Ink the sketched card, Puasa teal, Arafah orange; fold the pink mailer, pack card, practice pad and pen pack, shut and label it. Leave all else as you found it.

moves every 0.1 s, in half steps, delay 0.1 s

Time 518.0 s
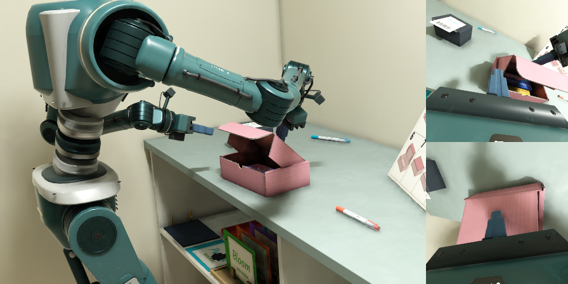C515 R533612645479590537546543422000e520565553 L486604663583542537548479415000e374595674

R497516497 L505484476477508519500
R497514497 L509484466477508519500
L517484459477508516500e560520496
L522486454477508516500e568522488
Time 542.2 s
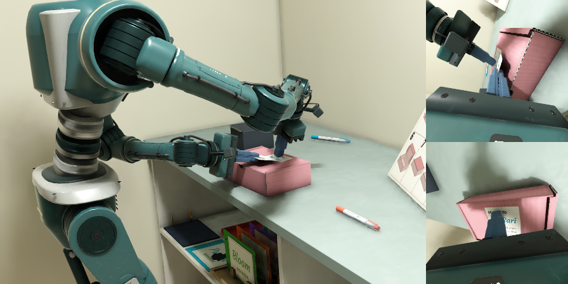C515 R532621648479591537546542422000e518568556 L517617635583526550478596486000e412605656

R500508500
hold
L494498497
L489498494
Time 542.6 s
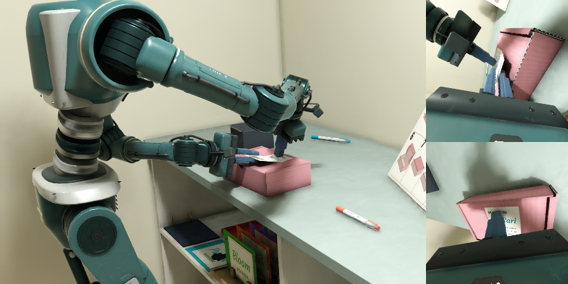C515 R532621648479591537546542422000e518568556 L516617634583526550478596486008e412605655

L485498493
L482496490
L478496488e496500507
L476498487e497500511
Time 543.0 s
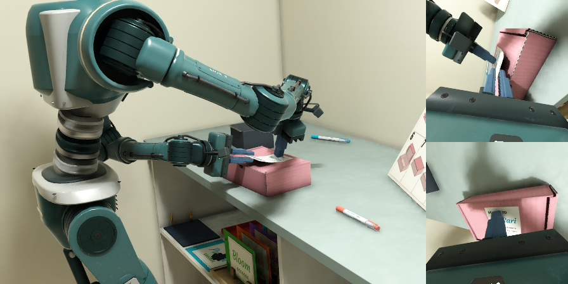C515 R532621648479591537546543422000e518568556 L512616632583526550478596486008e410605656

L478498485e500498511
L476500484e504496513
L479500490e507496513
L485500493e504498510
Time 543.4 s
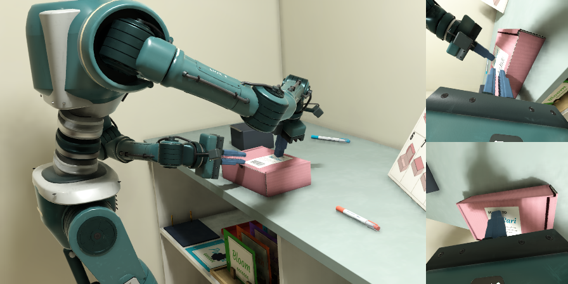C515 R532621648479591537546542422000e518568556 L506616629583526550478596486008e410605658

L493500496e503498506
hold
hold
hold
R499498499
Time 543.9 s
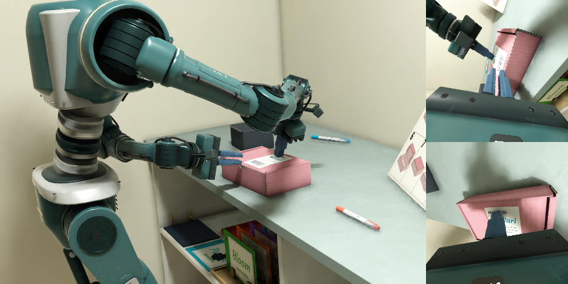C515 R532621648479591537546542422000e518568556 L505616628583526550478596486008e411605659

R494488497
R480482488
R468482481
R464496476
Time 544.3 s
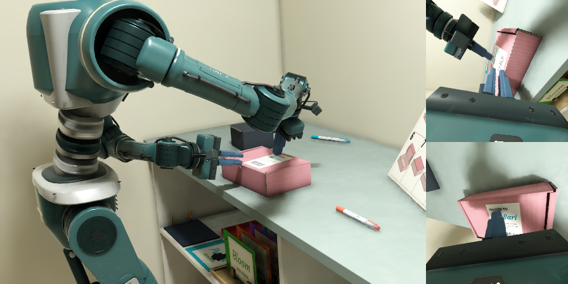C515 R529619646479591537546542422000e518569553 L506616629583526550478596486008e411605659

R467510479
R480516488
R493518496
R500514500
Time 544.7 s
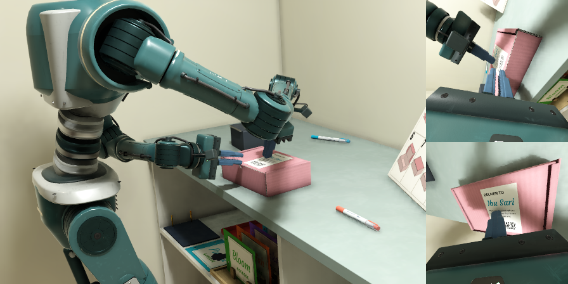C515 R524621642479591537546542422000e517571549 L506616629583526550478596486008e411605659

R500512500
hold
hold
R500508500
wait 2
